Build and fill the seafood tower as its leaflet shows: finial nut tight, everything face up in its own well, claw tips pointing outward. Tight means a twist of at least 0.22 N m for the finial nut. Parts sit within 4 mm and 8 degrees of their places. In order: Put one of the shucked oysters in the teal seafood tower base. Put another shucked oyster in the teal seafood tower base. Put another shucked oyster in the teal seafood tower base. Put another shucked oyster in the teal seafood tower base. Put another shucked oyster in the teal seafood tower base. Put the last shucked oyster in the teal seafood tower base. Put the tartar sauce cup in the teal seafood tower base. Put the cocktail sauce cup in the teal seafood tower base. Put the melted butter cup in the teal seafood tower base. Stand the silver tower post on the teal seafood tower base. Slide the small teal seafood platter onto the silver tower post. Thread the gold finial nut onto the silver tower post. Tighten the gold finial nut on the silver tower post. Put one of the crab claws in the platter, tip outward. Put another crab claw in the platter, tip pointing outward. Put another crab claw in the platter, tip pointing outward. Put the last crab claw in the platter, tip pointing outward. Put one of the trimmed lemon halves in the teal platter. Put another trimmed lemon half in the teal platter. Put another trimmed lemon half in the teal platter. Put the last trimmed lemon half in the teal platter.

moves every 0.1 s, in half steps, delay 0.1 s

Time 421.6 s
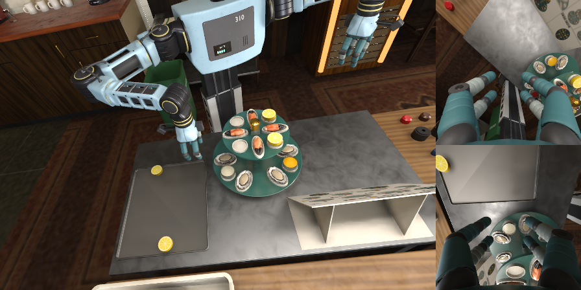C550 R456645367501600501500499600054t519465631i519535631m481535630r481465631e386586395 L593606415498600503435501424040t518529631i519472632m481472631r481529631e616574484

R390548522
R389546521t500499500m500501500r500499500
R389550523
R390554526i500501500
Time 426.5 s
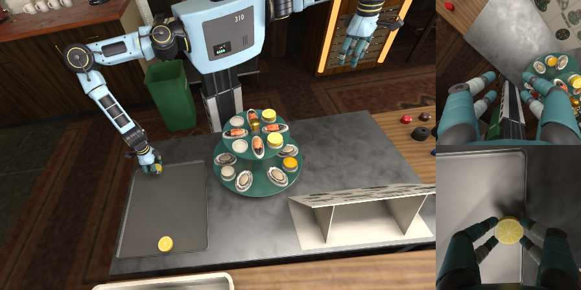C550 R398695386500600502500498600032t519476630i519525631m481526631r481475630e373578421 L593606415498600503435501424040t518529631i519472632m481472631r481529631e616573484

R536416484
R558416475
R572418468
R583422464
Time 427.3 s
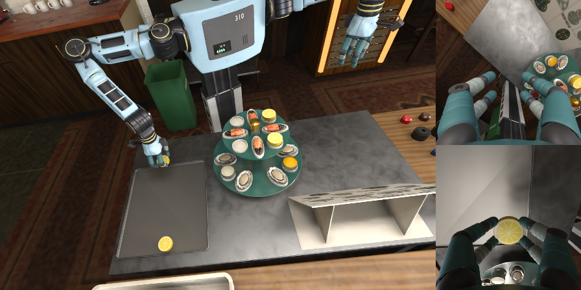C550 R419668376500600502500498600032t519477630i519525630m481526631r481475630e372576424 L593606415498600503435501424040t518529631i519472632m481472631r481529631e616573484

R593422474
R599424486
R604428499
R605430512
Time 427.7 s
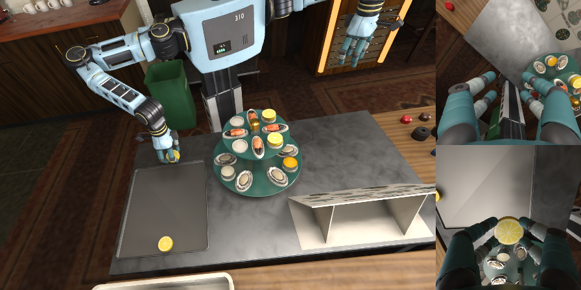C550 R434656372500600502500498600032t519476630i519524630m481526630r481475630e374579416 L593606415498600503435501424040t518529631i519472632m481472631r481529631e616573484

R605434519
R604438526
R605440529
R605442532
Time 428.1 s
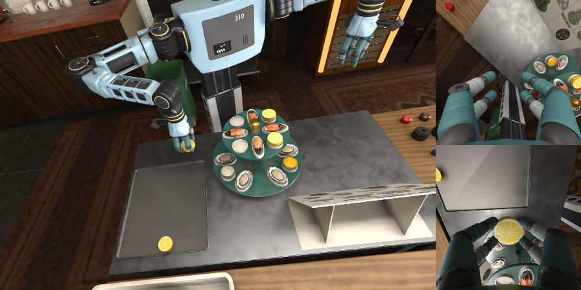C550 R452645375500600501500499600032t519476630i519524630m481526630r481475630e380583404 L593606415498600503435501424040t518529631i519472632m481472631r481529631e616573484

R605444536
R602456547e581508415
R598470559
R594484568
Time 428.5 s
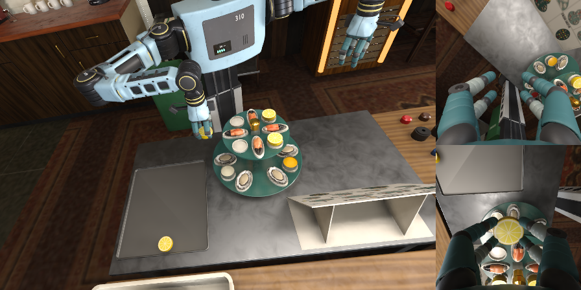C550 R470636381499600501500499600032t519476630i519524630m481526630r481475630e392586389 L593606415498600503435501424040t518529631i519472632m481472631r481529631e616573484

R594492575
R593496580
R590502580e619508448
R579514572
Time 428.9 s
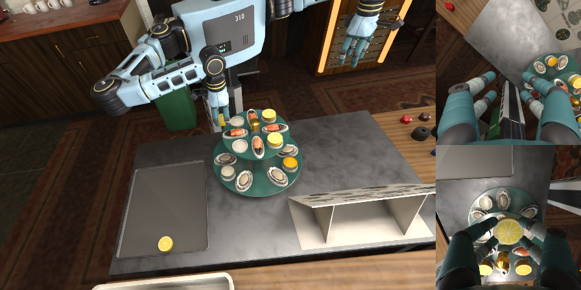C550 R486635394499600501500499600032t519476630i519524630m481526630r481475630e409587377 L593606415498600503435501424040t518529631i519472632m481472631r481529631e616573484

R564526561
R539536541
R518542523
R503538510
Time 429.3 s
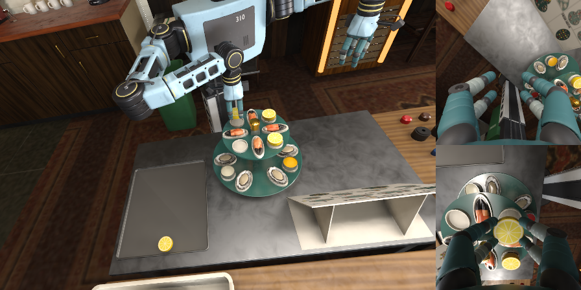C550 R496639403499600501500499600032t519476630i519524630m481525630r481475630e425589372 L593606415498600503435501424040t518529631i519472632m481472631r481529631e616574484

R498526503
hold
hold
hold
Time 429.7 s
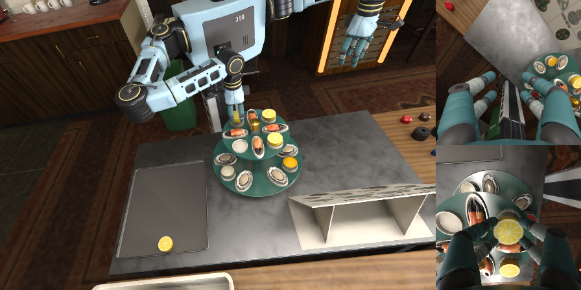C550 R496643403500600502500498600032t519476630i519524630m481525630r481475630e426592372 L593606415498600503435501424040t518529631i519472632m481472631r481529631e616574484

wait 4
R496500502
R494500501
hold
hold
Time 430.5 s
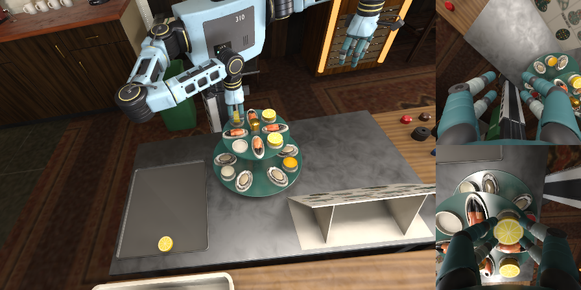C550 R496644403500600502500498600032t519476630i519524630m481525630r481475630e426592372 L593606415498600503435501424040t518529631i519472632m481472631r481529631e616574484

hold
R498508503
R498514503
R498518503
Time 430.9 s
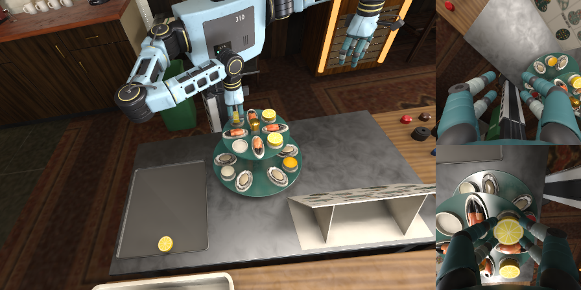C550 R496644403500600502500498600032t519476630i519524630m481525630r481475630e425592372 L593606415498600503435501424040t518529631i519472632m481472631r481529631e616574484

R498516503
R496512502
hold
hold
